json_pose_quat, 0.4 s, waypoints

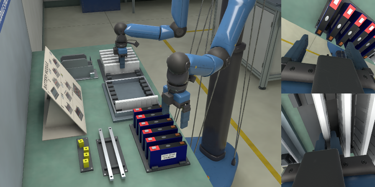R 354 -368 46, 0 -1 -100, -35 -94 0, 15. L 574 359 198, 0 0 -100, 0 -100 0, 94. Base. Camera 1218 1067 895, -48 -70 -53, -82 57 0
{"right": {"position": [0.354, -0.368, 0.046], "rotation": [0.003, 0.984, -0.177, 0.002], "gripper": 0.015}, "left": {"position": [0.574, 0.359, 0.198], "rotation": [0.000, -1.000, 0.000, 0.000], "gripper": 0.094}, "base": [0.000, 0.000, 0.000]}

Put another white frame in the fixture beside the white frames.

{"right": {"position": [0.354, -0.368, 0.052], "rotation": [0.003, 0.984, -0.177, 0.001], "gripper": 0.007}}
